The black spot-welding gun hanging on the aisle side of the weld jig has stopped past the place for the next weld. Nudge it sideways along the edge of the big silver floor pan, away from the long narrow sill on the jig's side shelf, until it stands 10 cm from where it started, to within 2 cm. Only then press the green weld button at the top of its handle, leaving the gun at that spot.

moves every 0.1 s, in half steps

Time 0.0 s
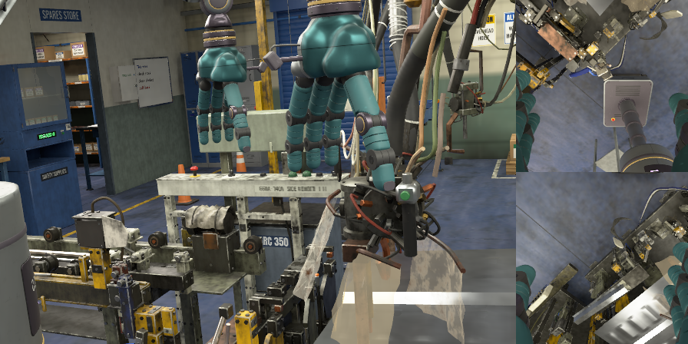C510 R532545495499600500464499593202t500381732i537616735m500616735r463616735e437411456 L477549647500600500536500407202t500620732i537383734m500383734r463383734e380411623

R497496500 L497496500
R504502508501496498500t500506500i500494500m500494500r500494500
R516512522505490496500t500511500i500489500m500489500r500489500
R533526536510482493500t500511500i500489500m500489500r500489500 L497498498
R546536549513476489500t500509499i500489499m500489499r500489499
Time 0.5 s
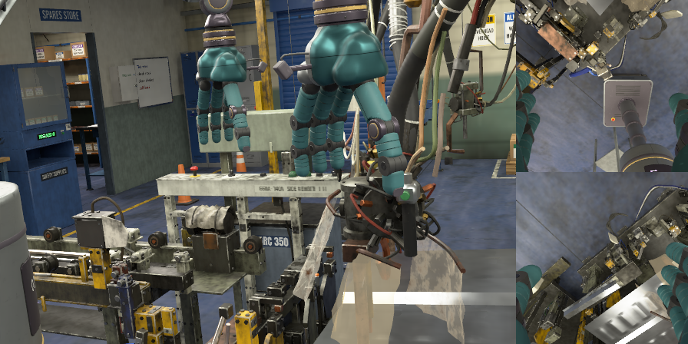C510 R537549500502600505456497589184t500392732i537605735m500605735r463605735e440413457 L477549646500600500536500407202t500620732i537383734m500383734r463383734e380411623

R556544556517472487500t500507499i500489499m500489499r500489499
R559548561518470486500t500506500i500489500m500489500r500489500
R558548563519470484500t500507500i500488500m500488500r500488500
R557546564520470483500t500508500i500487500m500487500r500487500
R554546565522470484500t500508500i500488500m500488500r500488500
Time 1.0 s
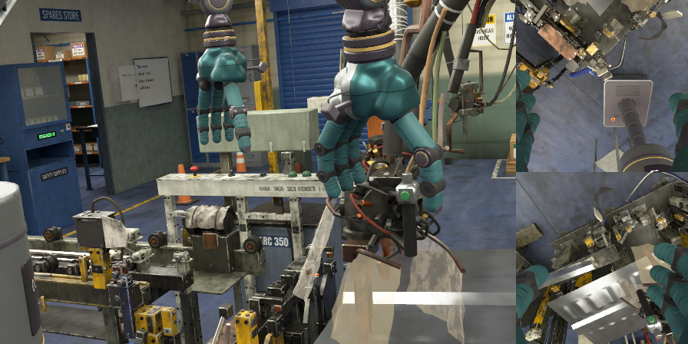C510 R553562517508598521432490573155t500402732i537586734m500586734r463586734e453425457 L477550646500600500536500407202t500620732i537383734m500383734r463383734e379411623

R553546566522470484500t500509500i500488500m500488500r500488500
R550546567522470484500t500509499i500487500m500487500r500487500
R550546567522470484500t500510499i500488500m500488500r500488500
R551546570520470483500t500511500i500488500m500488500r500488500
R549548576521470481500t500511500i500488500m500488500r500488500
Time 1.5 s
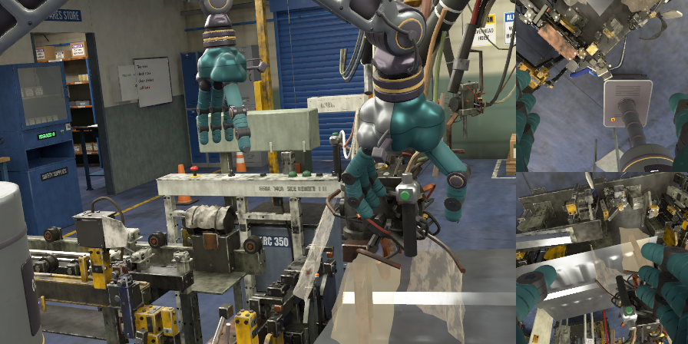C510 R567575535510592538413489549124t500416732i537568734m500568734r463568734e466444454 L477549646500600500536500407202t500620732i537383734m500383734r463383734e379411623

R546548579523470482500t500511500i500488500m500488500r500488500
R545550578522472484500t500512500i500488500m500488500r500488500
R542550578522472484500t500512500i500488500m500488500r500488500
R536548583522472484500t500512500i500495500m500495500r500495500
R529544579520474483500t500512500i500495500m500495500r500495500
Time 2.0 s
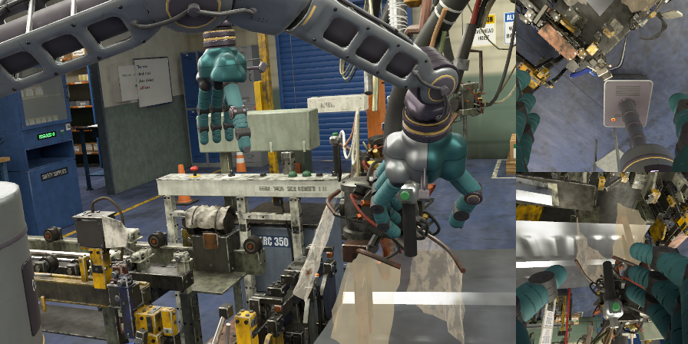C510 R578588556506583555402493521092t500432732i537553734m500553734r463553734e479472457 L478549646500600500536500407202t500620732i537383734m500383734r463383734e379411623

R521536573518478486500t500512500i500496500m500496500r500496500
R513526557514484488500t500512500
R506518542513488489500t500505500i500499500m500499500r500499500
R500510527509492492500t500506499i500496499m500496499r500496499
R499504514506496495500t500502500i500499500m500499500r500499500
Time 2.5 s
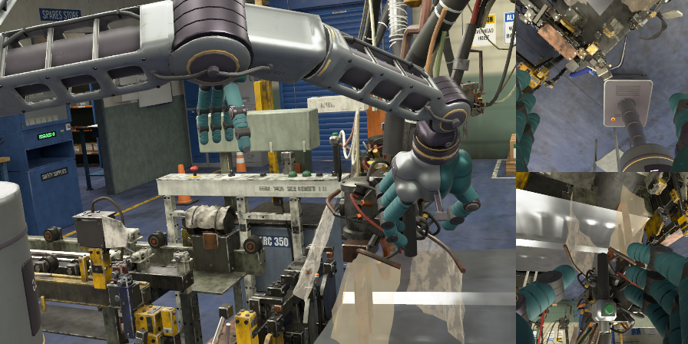C510 R581594568503578563400499507077t500443732i537549734m500549734r463549734e483491463 L477549646500600500536500407202t500620732i537383734m500383734r463383734e379411623

R498498509t500505500
Rt500505500i500498500m500498500r500498500
Rt500511498i500495499m500495499r500495499
Rt500501500i500500501m500500501r500500501
R496496499i500503501m500503501r500503501
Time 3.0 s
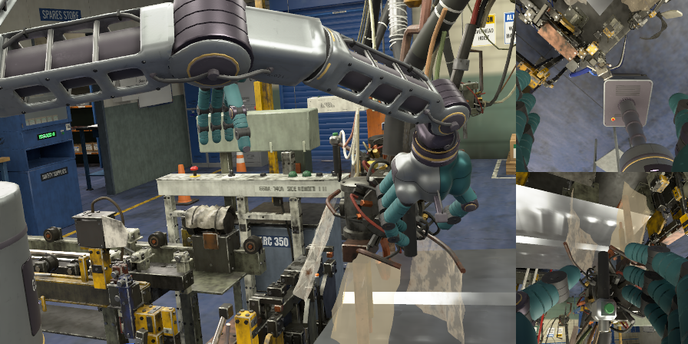C510 R582595569504577564400500506066t500451731i537546734m500546734r463546734e483491463 L477549646500600500536500407202t500620732i537383734m500383734r463383734e379411623

hold
Ri500502500m500502500r500502500
R494492498
hold
hold
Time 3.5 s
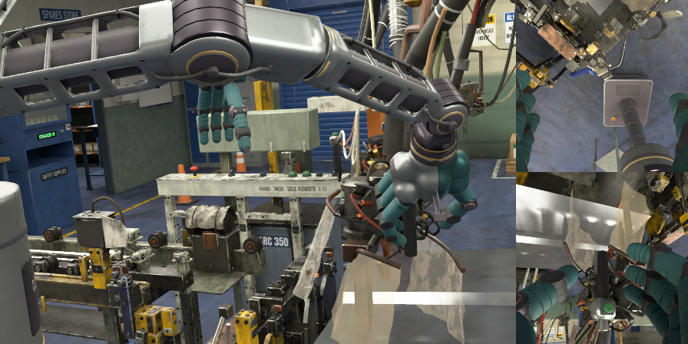C510 R581594569504577564400500507072t500449732i537549735m500549735r463549735e483491462 L477549646500600500536500407202t500620732i537383734m500383734r463383734e379411623

hold
R496504519
R496512542
R495522564
R494524572 L498498503
R493524577
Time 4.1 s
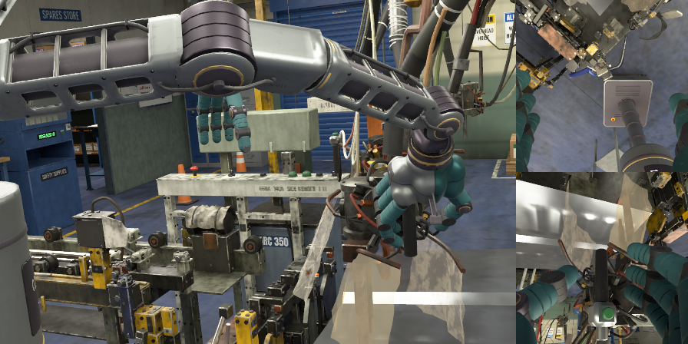C510 R581599580503577564400499506072t500449732i537549735m500549735r463549735e484496471 L478550646500600500536500407202t500620732i537383734m500383734r463383734e379411623

R496520579t500502501i500497500m500497500r500497500 L496496499
R499514579t500505501i500494500m500494500r500494500
R499510576t500507500i500492500m500492500r500492500
R500506564t500512500i500489500m500489500r500489500
R499504549t500504499i500498499m500498499r500498499
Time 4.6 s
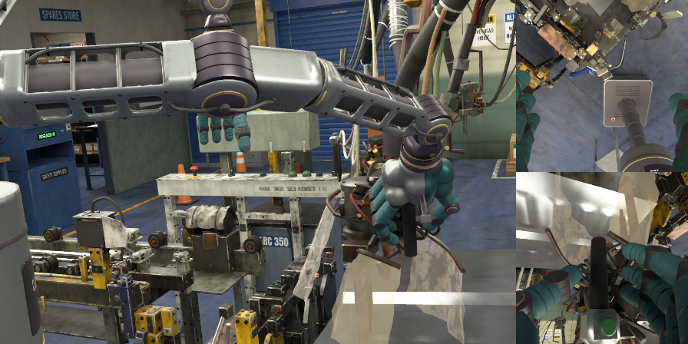C510 R581603599502577564400498506058t500455732i537541735m500541735r463541735e484506491 L477549647500600500536500407202t500620732i537383734m500383734r463383734e379411623

R499500532t500512497i500494498m500494498r500494498
R497496520t500504500i500496500m500496500r500496500 L498496496
R498494509t500508501i500490501m500490501r500490501
R498494503t500509501i500490501m500490501r500490501
R494496501t500511500i500488500m500488500r500488500
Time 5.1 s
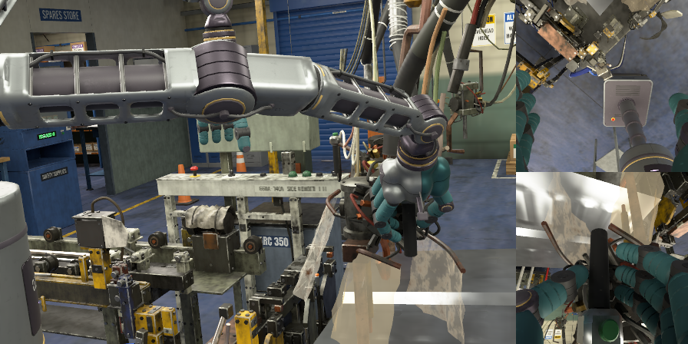C510 R582603605504577564400499506040t500464732i537533735m500533735r463533735e483508497 L477549647500600500536500407202t500620732i537383734m500383734r463383734e379411623

R490496500t500503499i500498499m500498499r500498499
R486496502t500509496i500498498m500498498r500496498
R482498504t500518492i500495497m500495497r500492496
R474496508t500524491i500492497m500492497r500491497
R466494512t500523491r500491497 L496496499
